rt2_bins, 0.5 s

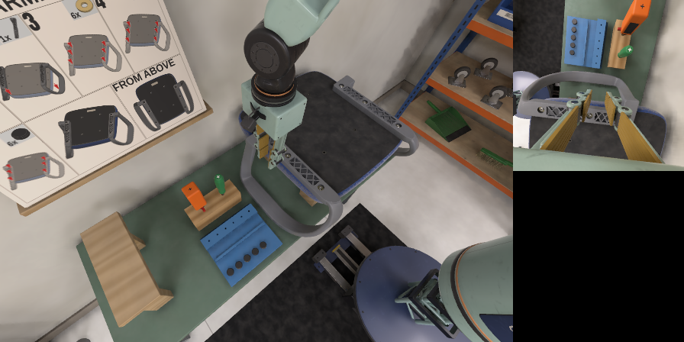R 281 -687 270, 0 -2 -100, -1 -100 2, 36. Base. Camera 544 -409 841, -31 -39 -87, -78 63 -1

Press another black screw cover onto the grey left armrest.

0 176 179 71 128 128 128 203 128 128 128
